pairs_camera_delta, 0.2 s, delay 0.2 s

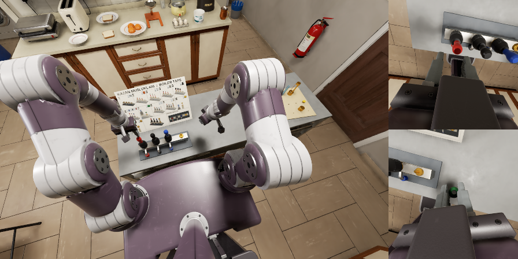R 51 -53 788, -26 17 95, 75 -58 30, 19. L -310 28 726, 0 46 89, 96 -24 12, 37. Base. Camera 1716, 0 -46 -89

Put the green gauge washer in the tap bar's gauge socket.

R: position x=-65 y=+24 z=+3 rotation rx=+0.4 ry=-6.7 rz=-12.7 grip=-3 | L: position x=-75 y=+19 z=-15 rotation rx=-0.1 ry=-0.4 rz=+0.2 grip=+3 | base forward=+0 left=+0 turn_left=+0.0
